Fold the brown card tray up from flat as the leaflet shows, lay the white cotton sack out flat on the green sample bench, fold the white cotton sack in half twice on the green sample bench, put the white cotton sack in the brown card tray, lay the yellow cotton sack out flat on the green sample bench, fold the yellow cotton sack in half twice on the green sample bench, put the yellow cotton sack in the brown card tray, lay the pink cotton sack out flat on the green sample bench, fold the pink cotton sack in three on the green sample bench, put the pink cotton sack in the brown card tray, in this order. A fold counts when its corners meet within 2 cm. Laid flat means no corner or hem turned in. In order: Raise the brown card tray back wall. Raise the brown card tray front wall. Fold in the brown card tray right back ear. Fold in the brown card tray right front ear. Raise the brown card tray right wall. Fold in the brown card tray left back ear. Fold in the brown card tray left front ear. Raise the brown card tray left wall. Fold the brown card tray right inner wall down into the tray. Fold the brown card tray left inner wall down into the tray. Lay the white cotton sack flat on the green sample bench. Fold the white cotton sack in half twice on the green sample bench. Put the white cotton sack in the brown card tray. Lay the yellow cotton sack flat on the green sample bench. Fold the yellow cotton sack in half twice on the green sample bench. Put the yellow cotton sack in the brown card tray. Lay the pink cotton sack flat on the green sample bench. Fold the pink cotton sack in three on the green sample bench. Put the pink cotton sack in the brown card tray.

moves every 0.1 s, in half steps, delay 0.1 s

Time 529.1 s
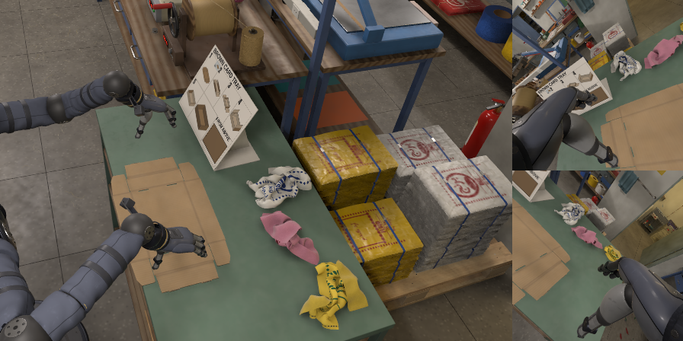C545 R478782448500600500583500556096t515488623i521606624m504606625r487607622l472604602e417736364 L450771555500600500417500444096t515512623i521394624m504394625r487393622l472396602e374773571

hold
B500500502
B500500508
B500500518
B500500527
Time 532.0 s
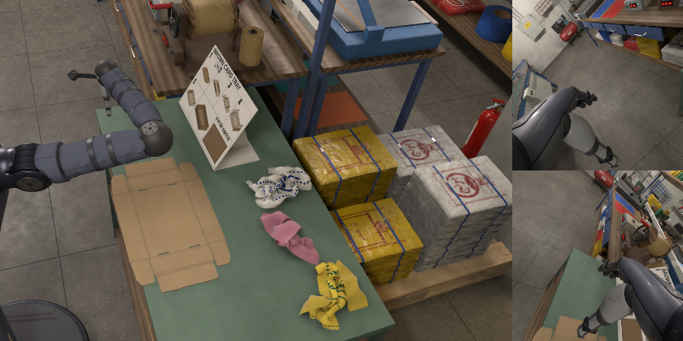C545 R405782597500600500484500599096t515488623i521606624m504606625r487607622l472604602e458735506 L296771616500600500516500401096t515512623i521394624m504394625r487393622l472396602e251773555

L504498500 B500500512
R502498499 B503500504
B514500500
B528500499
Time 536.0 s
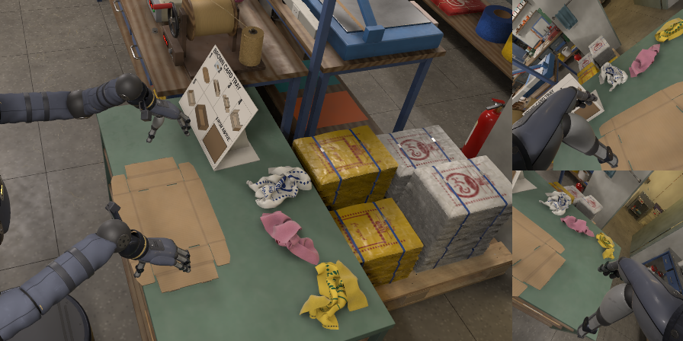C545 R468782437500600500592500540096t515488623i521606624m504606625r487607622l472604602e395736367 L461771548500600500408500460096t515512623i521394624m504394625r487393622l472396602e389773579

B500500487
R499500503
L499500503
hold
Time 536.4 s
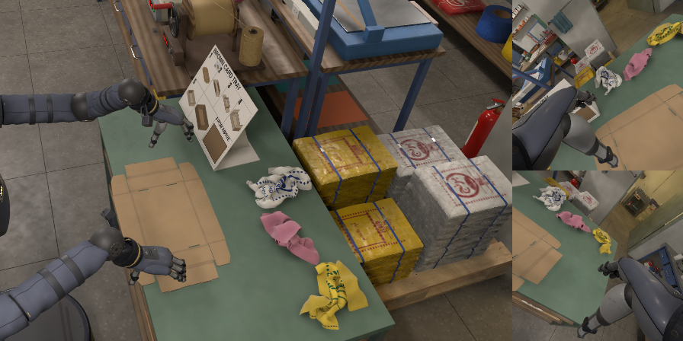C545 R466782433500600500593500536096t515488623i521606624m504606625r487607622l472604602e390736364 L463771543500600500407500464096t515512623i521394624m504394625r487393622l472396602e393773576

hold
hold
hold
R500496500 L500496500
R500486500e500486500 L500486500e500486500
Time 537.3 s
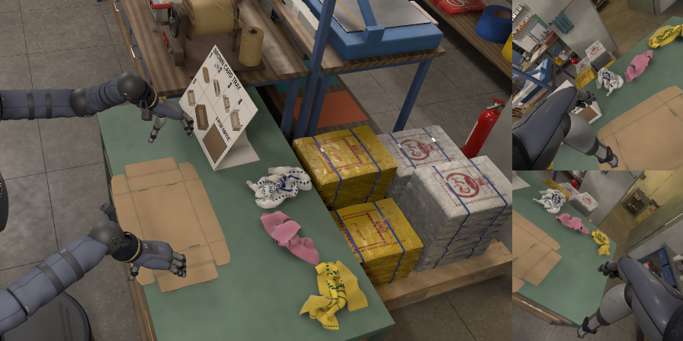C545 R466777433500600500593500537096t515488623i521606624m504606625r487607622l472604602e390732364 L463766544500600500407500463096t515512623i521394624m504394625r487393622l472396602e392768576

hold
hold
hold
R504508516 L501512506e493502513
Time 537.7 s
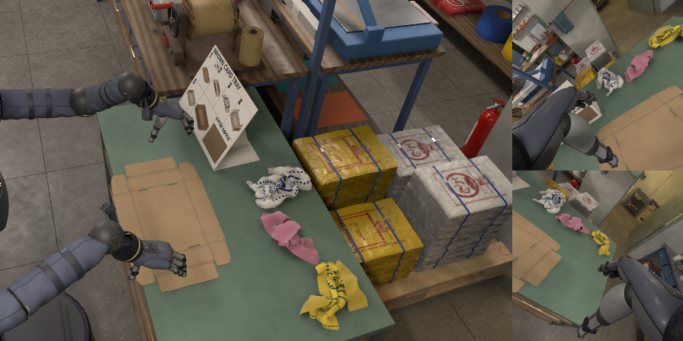C545 R467777433500600500593500537096t515488623i521606624m504606625r487607622l472604602e390731364 L463766544500600500407500463096t515512623i521394624m504394625r487393622l472396602e392768576

R510520537 L502526513e487498527
R520536562e545428549 L505544522e480500540
R525544579498500501500 L508556529498500501500e475502544
R525548588 L507560532e475508540
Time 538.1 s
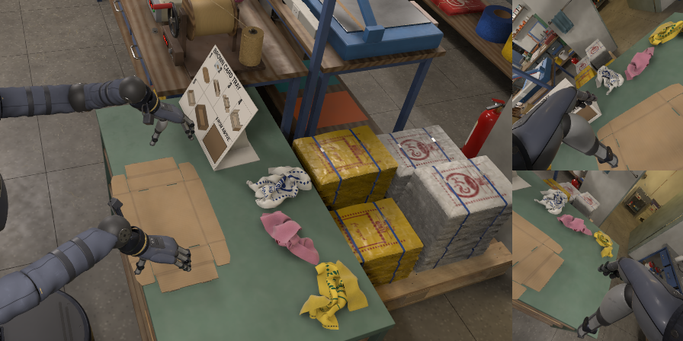C545 R470783442499600500593501536096t515488623i521606624m504606625r487607622l472604602e395723369 L464773547500600500407500463096t515512623i521394624m504394625r487393622l472396602e390768581

R525548588501502502500 L506558530499502503500e479514529
R525548584 L507558528
R526548581 L507560528
R527548583502500499500 L507560528498500501500
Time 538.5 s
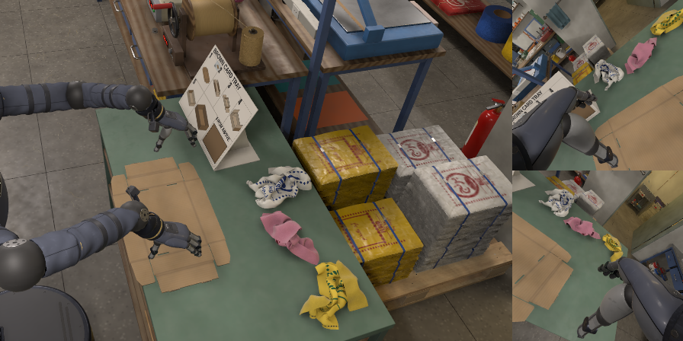C545 R475793461498600499593503536096t515488623i521606624m504606625r487607622l472604602e412711389 L466786553498600500407498464096t515512623i521394624m504394625r487393622l472396602e385771588

R526548586e562512583 L506560530
R524546587500500500500e561534572 L506560529
R527546583e556544570 L507558528501500502500e484532504
R527548580500502500500e549538578 L507558528e485534501
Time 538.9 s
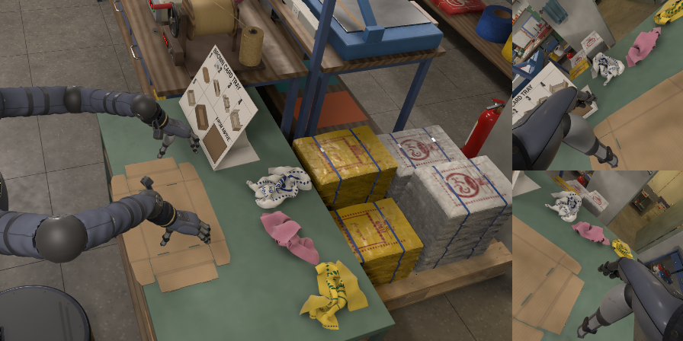C545 R480804480497600498593504536096t515488623i521606624m504606625r487607622l472604602e426714407 L467799560498600499407497464096t515512623i521394624m504394625r487393622l472396602e381778590

R528548582e544540581 L506560526498500501500
R525542579e539560559 L506560529498500501500
R514524549502500499500e524550526 L506554529
R506506512e508522503 L504532516
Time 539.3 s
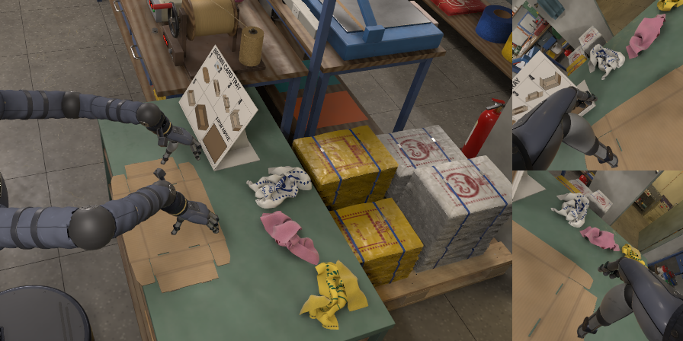C545 R485814497496600498593505536096t515488623i521606624m504606625r487607622l472604602e436724423 L469813566496600498407496464096t515512623i521394624m504394625r487393622l472396602e377784591

hold
L498498496
hold
hold
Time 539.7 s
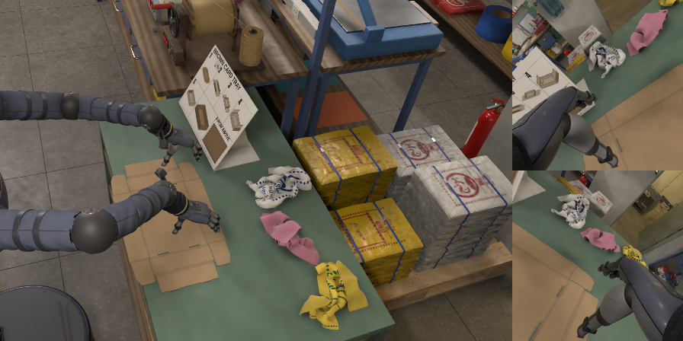C545 R486814497496600499593504536096t515488623i521606624m504606625r487607622l472604602e437727423 L469815567496600499407496464096t515512623i521394624m504394625r487393622l472396602e376786591

R500500500500502500500
R500498491501504502500
R500494482505508504500
R500492473510512506500e491488478
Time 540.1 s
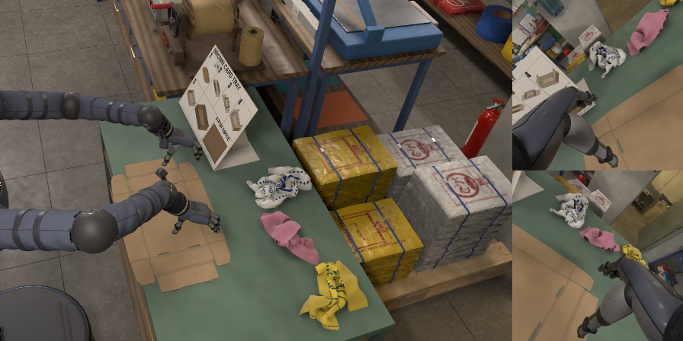C545 R486814496495600500594504534096t515488623i521606624m504606625r487607622l472604602e437727422 L469815567496600498407496464096t515512623i521394624m504394625r487393622l472396602e376786591

R499490467513514509500e487482471
R496488462514518511500e485486463
R494486454518524513500e481486454
R492484448523528515500e475484447
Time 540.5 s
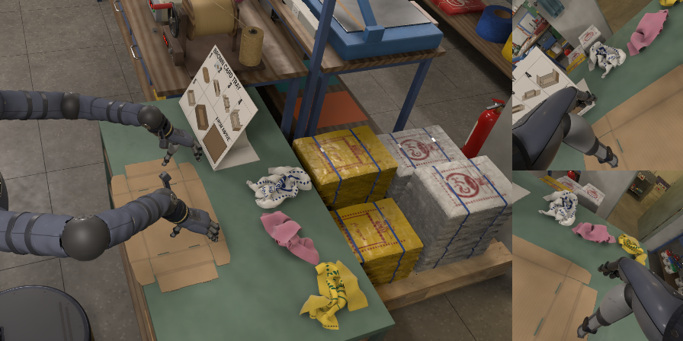C545 R485812489489599511597508522096t515488623i521606624m504606625r487607622l472604602e434724416 L469815567496600498407496464096t515512623i521394624m504394625r487393622l472396602e376786591

R490480445527532518500e470484441
R486480442531534520500e466488437
R484480443535536520500e462496430
R481480445538538521500e458502427
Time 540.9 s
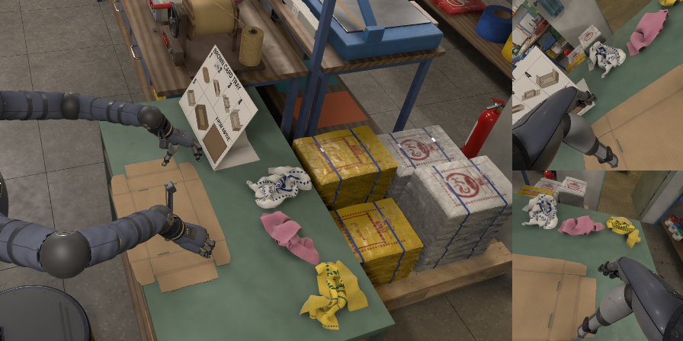C545 R483807478482592536598519501096t515488623i521606624m504606625r487607622l472604602e428721403 L469815567496600498407496464096t515512623i521394624m504394625r487393622l472396602e376786591

R479480446538538521500e453506425
R480482447540536520500e450518424
R481484449538532517500e448530425
R482490451534526514500e448542428
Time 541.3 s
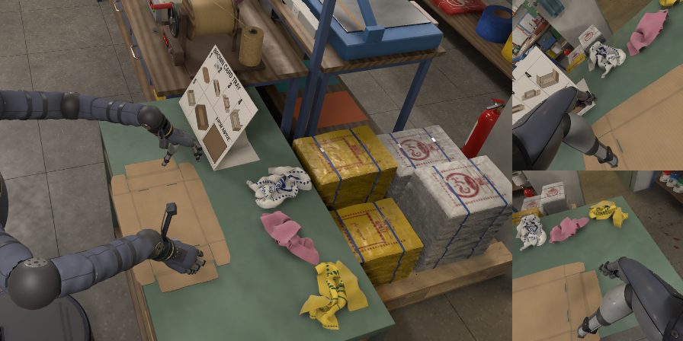C545 R478802467484574566592536482096t515488623i521606624m504606625r487607622l472604602e417723387 L469815567496600498407496464096t515512623i521394624m504394625r487393622l472396602e376786591

R485496454530520510500e448554432
R486502455524514503500e445564436
R487510457520510499500 L500500500
R487518462516504496500
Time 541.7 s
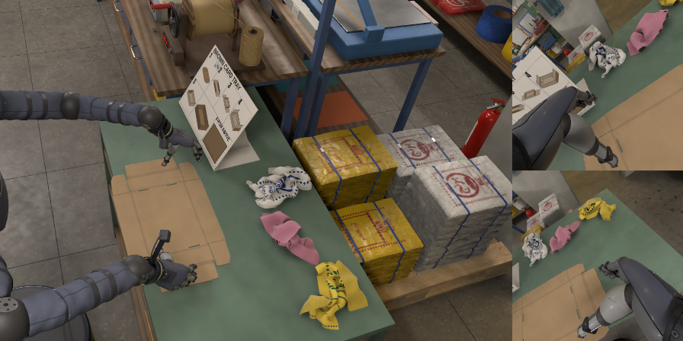C545 R475801457492557582587545478096t515488623i521606624m504606625r487607622l472604602e405734372 L469815567496600498407496464096t515512623i521394624m504394625r487393622l472396602e376786591

R487522466512502494500
R488526472512500492500
R488532481511500490500e452602482
R492538488509500491500e453612492
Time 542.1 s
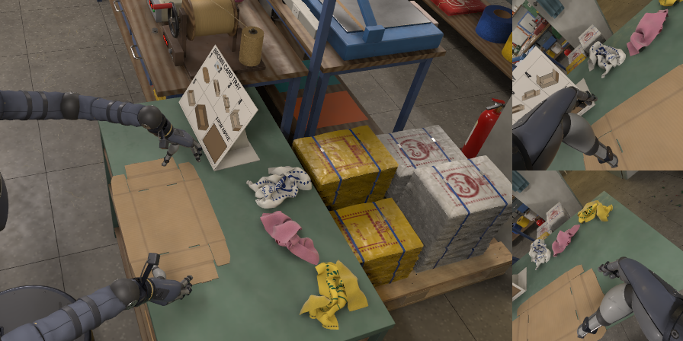C545 R473806451495549587589542481096t515488623i521606624m504606625r487607622l472604602e394754363 L469815567496600498407496464096t515512623i521394624m504394625r487393622l472396602e376786591

R497544499505498493500e463618507
R507548510501496493500e483612524
R517548520495494496500e503598537
R523544531493492499500e520580544
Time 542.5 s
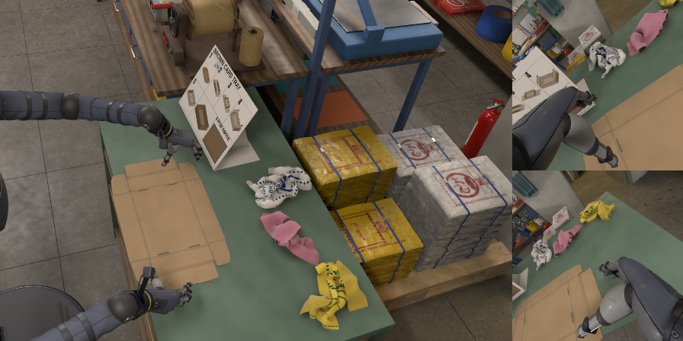C545 R473816451496547588591537484096t515488623i521606624m504606625r487607622l472604602e387778364 L469815567496600499407496464096t515512623i521394624m504394625r487393622l472396602e376786591

R524538542491490500500e532566549
R524534551488488499500e540554552
R526526559487486497500e547546557
R523518567487484497500
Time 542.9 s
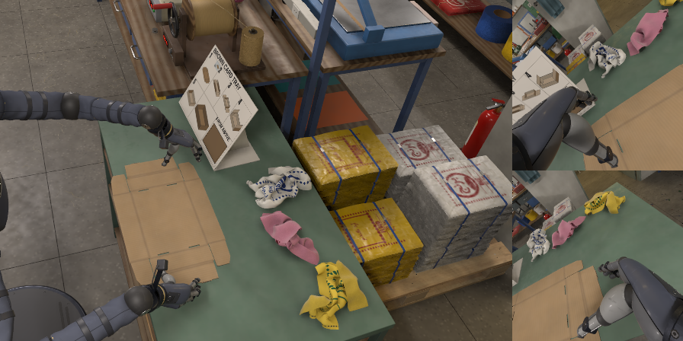C545 R478823460490552585592536489096t515488623i521606624m504606625r487607622l472604602e393794375 L469815567496600499407496464096t515512623i521394624m504394625r487393622l472396602e376786591

R522512574485482497500
R520506579484480495500
R518498583483478493500
R515492582481478494500
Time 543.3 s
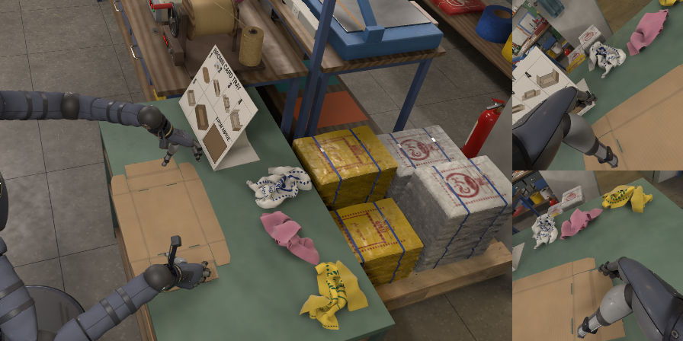C545 R483827477478562575594533500096t515488623i521606624m504606625r487607622l472604602e405800389 L469815567496600499407496464096t515512623i521394624m504394625r487393622l472396602e376786591

R514488580478478491500e560490568
R510486578477478489500e558482565
R509488574476478488500e553478565
R507492571472478485500e549476565
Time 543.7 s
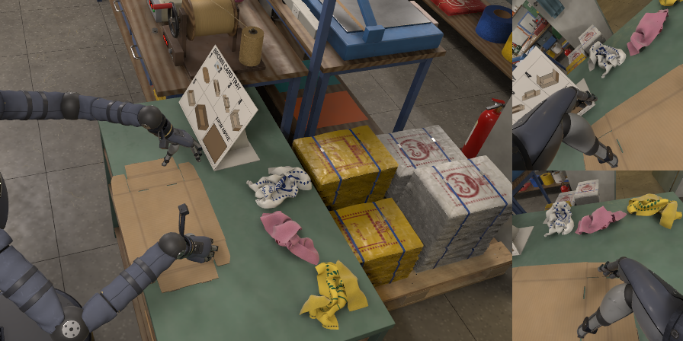C545 R485825494471575559595528511096t515488623i521606624m504606625r487607622l472604602e419799404 L469815567496600499407496464096t515512623i521394624m504394625r487393622l472396602e376786591

R507494566470478481500e544472565
R506498560468478481500e539470563
R506502551468480481500e534470557
R506502542469482480500e527472549
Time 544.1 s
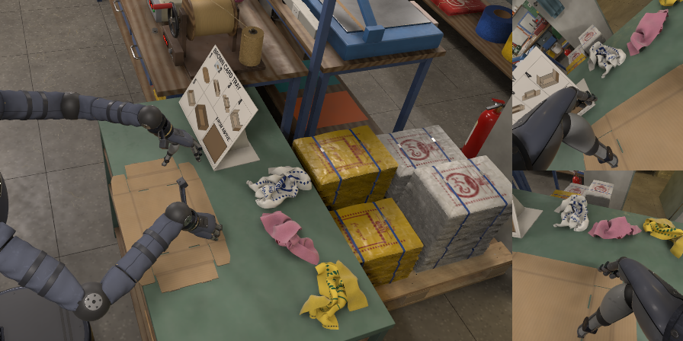C545 R487825507474590535596519522096t515488623i521606624m504606625r487607622l472604602e429793418 L469815567496600499407496464096t515512623i521394624m504394625r487393622l472396602e376786591

R507502532472484481500e522472543
R509500527475486481500e517474538
R506500521477488482500e515478533
R506498517481490485500e512482528
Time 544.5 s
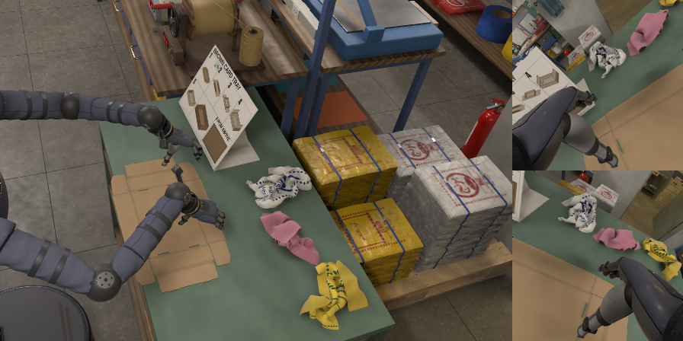C545 R489826513485598513595511530096t515488623i521606624m504606625r487607622l472604602e434787428 L469815567496600499407496464096t515512623i521394624m504394625r487393622l472396602e376786591

R509496513485492488500e509484522
R507498510487494488500e507486519
R504498507489496492500e505488513
R502498504493498495500
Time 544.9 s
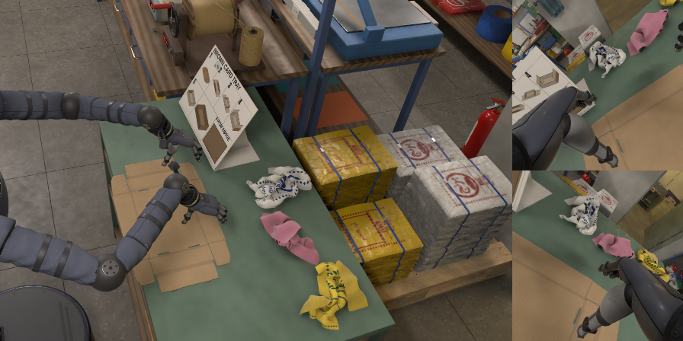C545 R491826515493600501594506535096t515488623i521606624m504606625r487607622l472604602e436783433 L469815567496600499407496464096t515512623i521394624m504394625r487393622l472396602e376786591

R503498501
hold
hold
hold
L503518510499502503500
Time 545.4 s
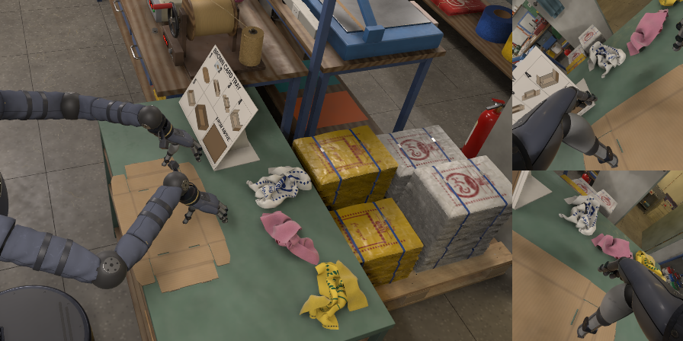C545 R492825516495600498594505535096t515488623i521606624m504606625r487607622l472604602e436782435 L469815567496600499407496464096t515512623i521394624m504394625r487393622l472396602e376786591

L505538518
L505548522
L505544522
L503526514
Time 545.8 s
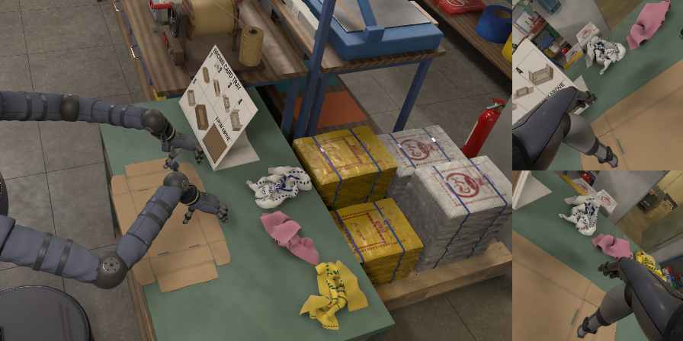C545 R492825516495600498594505535096t515488623i521606624m504606625r487607622l472604602e436782435 L470823571495600498406495465096t515512623i521394624m504394625r487393622l472396602e375788591

L502508504500500500500
hold
hold
hold
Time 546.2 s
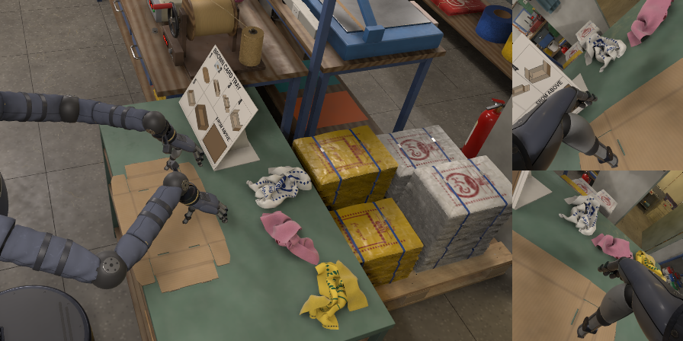C545 R492825515495600498594505535096t515488623i521606624m504606625r487607622l472604602e436782435 L471825572495600498406494465096t515512623i521394624m504394625r487393622l472396602e375789591

hold
R507516505 L507514501
R514534511 L515534503
R523556518499498498500 L526556507
R531568520 L534570510500498500500
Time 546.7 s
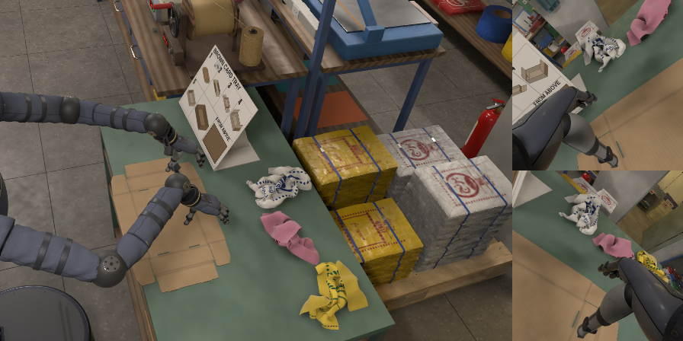C545 R493828516495600498594506535096t515488623i521606624m504606625r487607622l472604602e436784437 L472827572495600498406494465096t515512623i521394624m504394625r487393622l472396602e375789589

R527566518 L530568507
R520558512 L521558505
R508546507 L508546503
R499536503 L500538500
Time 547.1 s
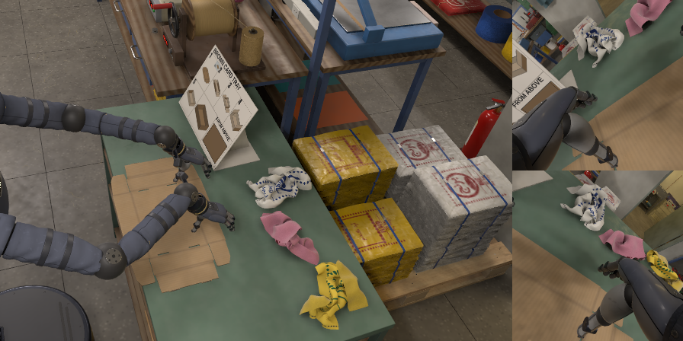C545 R499843520495600498593505536096t515488623i521606624m504606625r487607622l472604602e434787445 L479843574494600498407494465096t515512623i521394624m504394625r487393622l472396602e379792582

R497528499 L497528499
R499520498 L497520499
R499510498
L500502500
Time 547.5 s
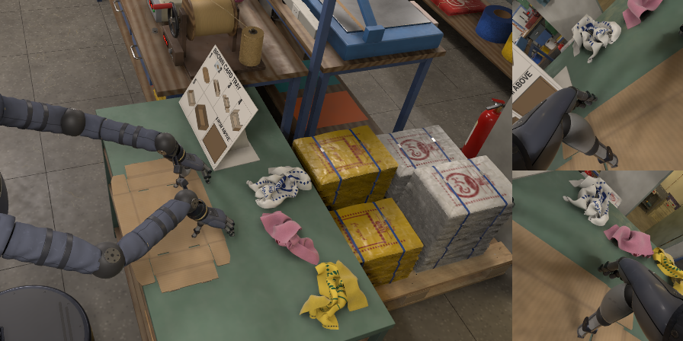C545 R499849520495600498593505536096t515488623i521606624m504606625r487607622l472604602e432790447 L478850574495600498407494465096t515512623i521394624m504394625r487393622l472396602e379794580

hold
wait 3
R500500500 L500500500
R500502500 L500502500
hold
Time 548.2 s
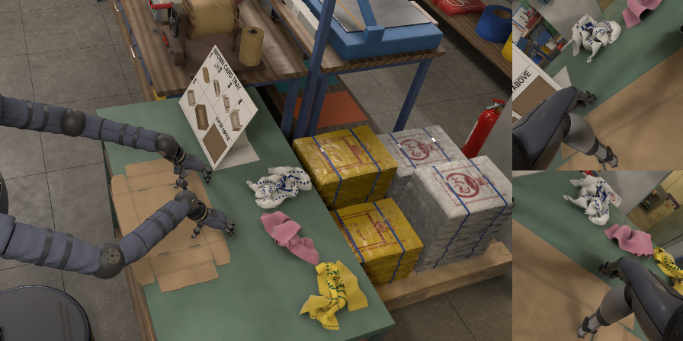C545 R499850520496600498593505536096t515488623i521606624m504606625r487607622l472604602e432790446 L478850574495600498407494465096t515512623i521394624m504394625r487393622l472396602e379794580

R497504499 L497504499
R487504496 L487504496
R475504490 L475504490
R462504483 L461504484
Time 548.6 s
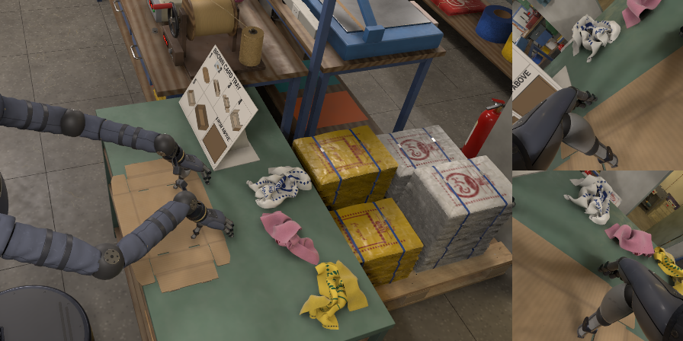C545 R498850520496600498593505536096t515488623i521606624m504607625r487607622l472604602e432791445 L478850573495600498407495464096t515512623i521394624m504393625r487393622l472396602e378795581

R452504480 L450504481
R446504478 L444502479m500502501
R445502476m500498501 L443500477
R445502476m500497501 L444500479m500503501
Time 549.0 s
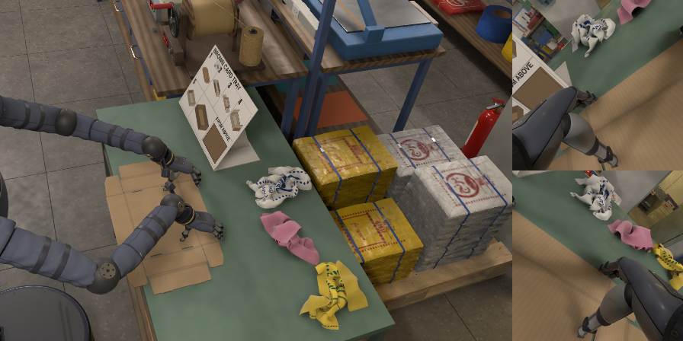C545 R488851516497600498593504536096t515488623i521606624m504608625r487607622l472604602e430794436 L468850570496600498407495464096t515512623i521394624m504392625r487393622l472396602e370800586

R446502478 L447500480
R455502482 L458502483m500502500
R469502487 L469502489
R486502494m500497500 L484502495
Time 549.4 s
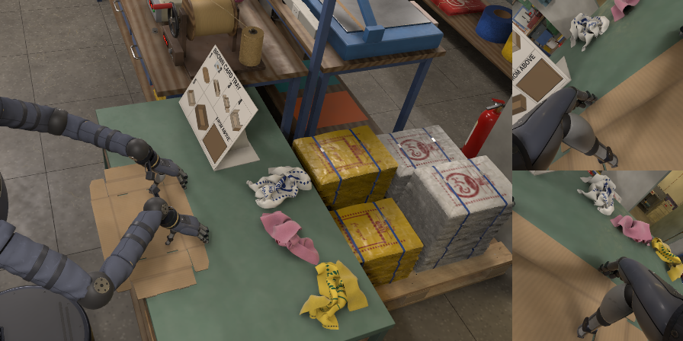C545 R477850512497600498593504536096t515488623i521606624m504607625r487607622l472604602e428797428 L457850565496600498407495464096t515512623i521394624m504394626r487393622l472396602e362804590

hold
hold
L499500498
hold
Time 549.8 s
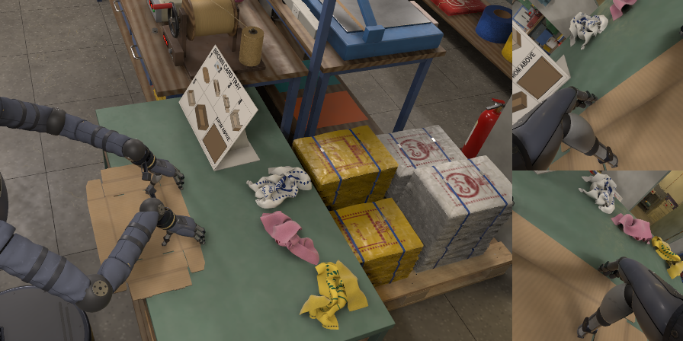C545 R476850511496600498593504536096t515488623i521606624m504606625r487607622l472604602e428798427 L455850565495600498407495464096t515512623i521394624m504394625r487393622l472396602e360804591

R500498500 L500498500
R503482501 L505482502
R509462504501498502500 L507462501
R514448511504496503500m500501500 L495446491502500495500m500499500
R519444515505494504500m500502500 L476442479503500489500
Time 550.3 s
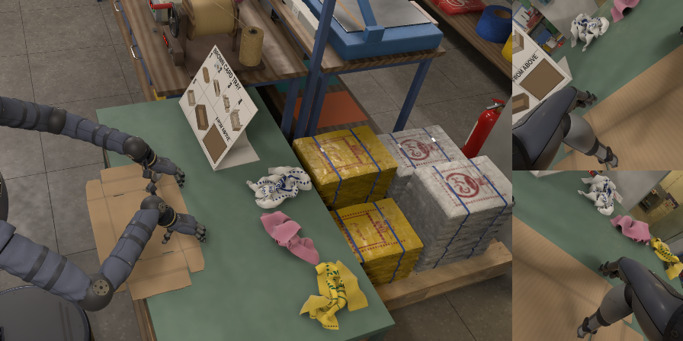C545 R476847512495600498593505536096t515488623i521606624m504604625r487607622l472604602e429796427 L456846565495600498407494464096t515512623i521394624m504395626r487393622l472396602e362803591

R517454520507488505500 L450452460506500486500
R514466524510486506500 L432464447507500483500e464514514
R514474524511486508500 L424470440507500483500
R514478524511484508500 L424474440506500481500
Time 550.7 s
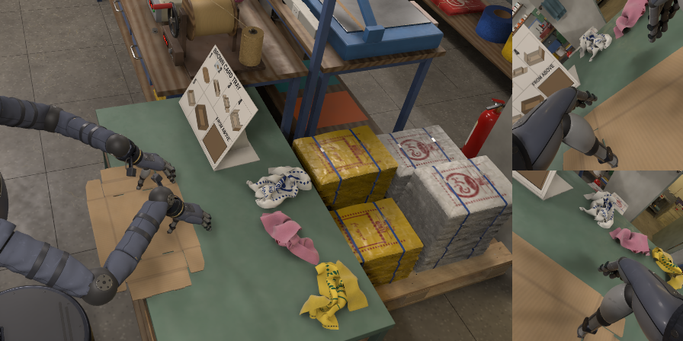C545 R480837516491600503590506544096t515488623i521606624m504606625r487607622l472604602e431792429 L446836557506600502407506464096t515512623i521394624m504394626r487393622l472396602e356804594

R512488523509486509500 L425492442506500481500
R508498521508490507500 L424510444509500482500
R507508519507492505500 L423526445509500482500e457532486
R505514515507492505500 L425534446507500483500e454532485
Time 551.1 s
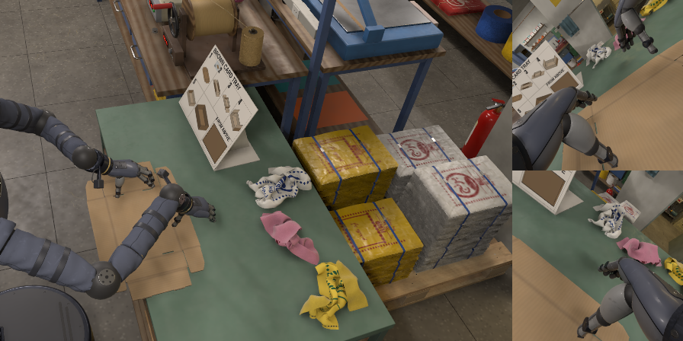C545 R482834521484598509584509553096t515488623i521606624m504606625r487607622l472604602e433790432 L431833545520598507409521465096t515512623i521394624m504394626r487393622l472396602e347811593

R503512514505494506500 L440530457506500486500e461528484
R503510510505496504500 L456522471503500489500e471520488
L477512485502500495500
hold
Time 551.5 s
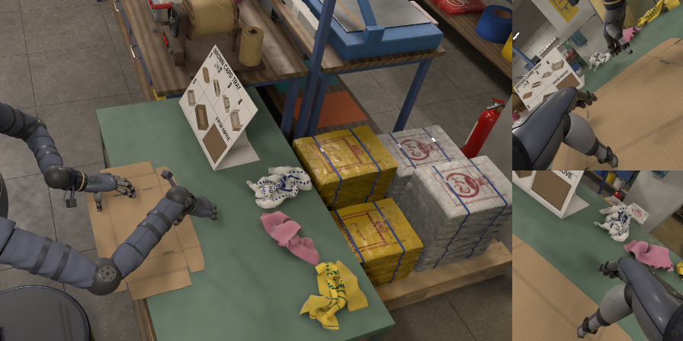C545 R483836524480597511582510557096t515488623i521606624m504606625r487607622l472604602e432791435 L419838536531594511412533466096t515512623i521394624m504394626r487393622l472396602e339816590

hold
R500500500
hold
Rt517508502i501507497m500503500r500501500
Rt548539497i502518491m500516497r499508497l499502499
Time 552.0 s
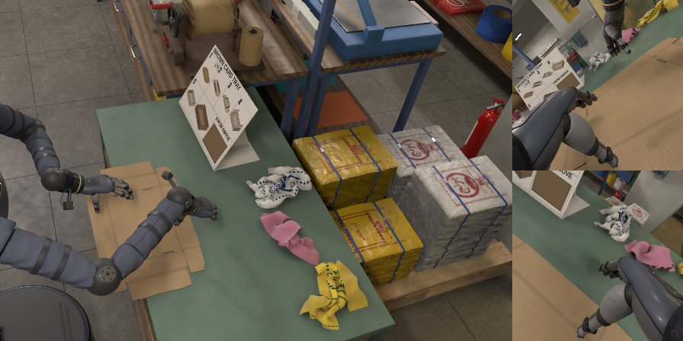C545 R483837525480597512581510557096t515488623i521606624m504606625r487607622l472604602e432791435 L417840535532594512412534466096t515512623i521394624m504394626r487393622l472396602e338817590

Rt559569480i504531480m500530490r498521491l496506496
Rt537588460i505530477m501538481r497525486l492512490
Rt496580455m501525485r496526482l491514488
Rt478550470i502506493m500512490l492513487
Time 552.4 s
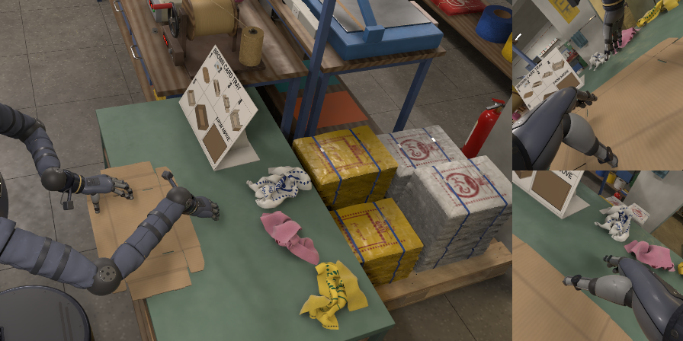C545 R483837525480597512581510557068t579553605i525635606m504637616r486626613l468609599e432791435 L417840535532594512412534466096t515512623i521394624m504394626r487393622l472396602e338817590

Rt485519489i500503496m500507493r499506495l496505494
Rt494505498i499494504m500502498r500499501l498502497
Rt501499501i498473511m500483511r501488508l499500500
Rt502497502i497451508m500454516r502467513l502485508
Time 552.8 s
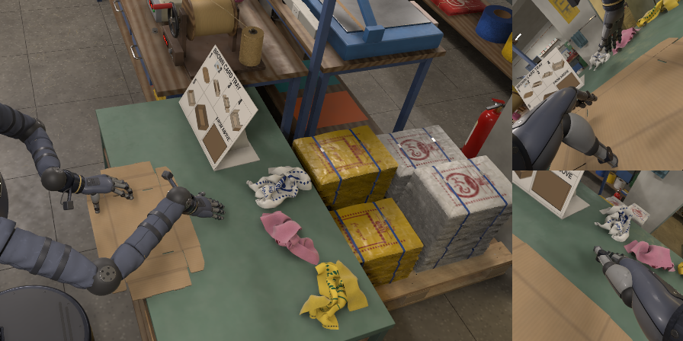C545 R483837525480597512581510557030t561600577i526639602m504651604r483641602l461618591e432791435 L417840535532594512412534466096t515512623i521394624m504394626r487393622l472396602e338817590

Rt505495503i498453499m500444505r503450506l505464508
Rt501498501i499470492m500456495r503454496l507455500
Rt502498501m500478493
Rm500492496
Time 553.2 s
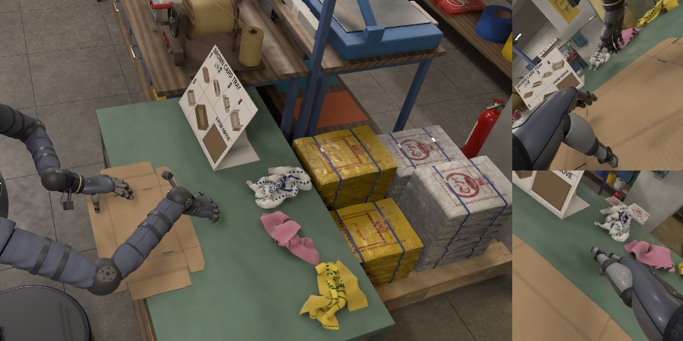C545 R483837525480597512581510557000t564597579i523585607m504592615r486589611l466583599e432791435 L417840535532594512412534466096t515512623i521394624m504394626r487393622l472396602e338817590

Rr500496498l500496497
R498504501l500498498 L500502500
R495520498l500498498 L500510500
R490538498e494510496 L500518500
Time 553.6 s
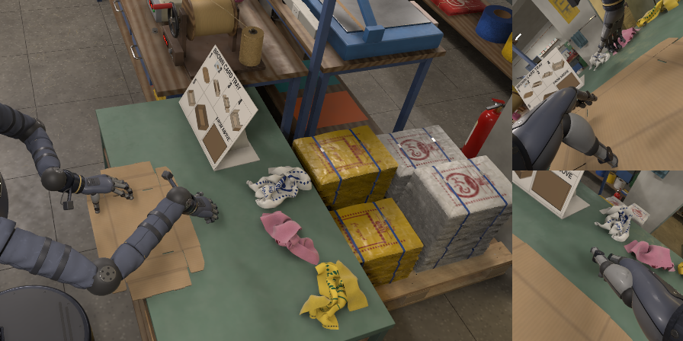C545 R483837525480597512581510557000t564596580i523581605m504584611r487579606l468569592e432791435 L417840535532594512412534466096t515512623i521394624m504394626r487393622l472396602e338817590

R489552497 L500526500
R489556497 L502530499
R489544497 L501526502
R492524497 L500518500
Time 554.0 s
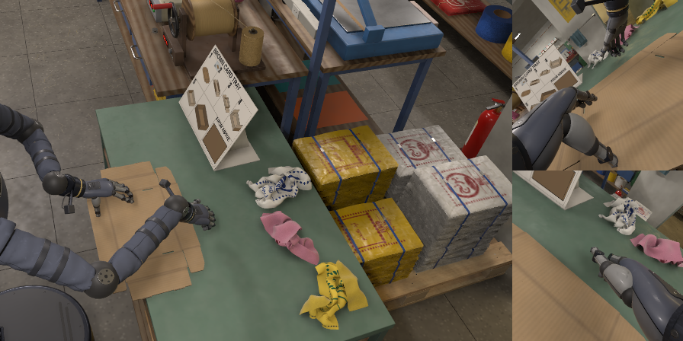C545 R481847524480597512581510557000t565596580i523581605m504584611r487578606l468568591e430795435 L417845535532594512412534466096t515512623i521394624m504394626r487393622l472396602e336818590

R493512499 L500516500
R492510497 L500516500
R487508493 L500510500
R479504490 L500506500
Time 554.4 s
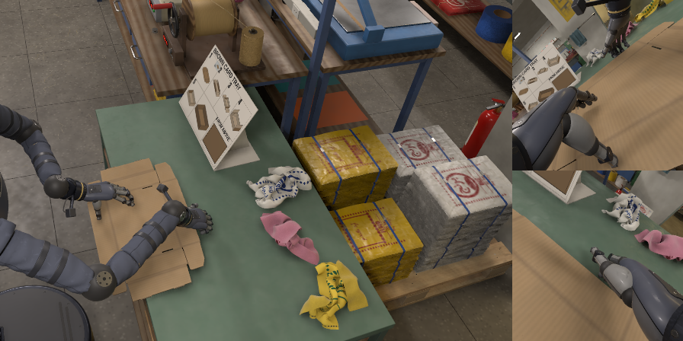C545 R479851524480597512581510557000t565596580i523581605m504584611r487578606l468568591e429797434 L417849535532594512412534466096t515512623i521394624m504394626r487393622l472396602e335818589

R475500490
R472500489
R478500491
R485500492
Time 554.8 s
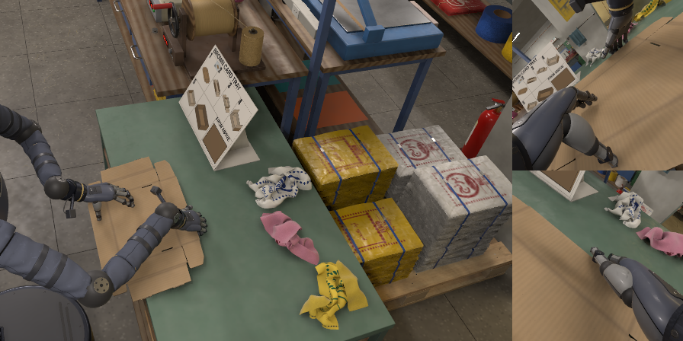C545 R474852522480597512581509557000t565596580i523581605m504584611r487578606l468568591e427799430 L417849535532594512412534466096t515512623i521394624m504394626r487393622l472396602e335818589

R492498497
hold
hold
R500500500 L497494499
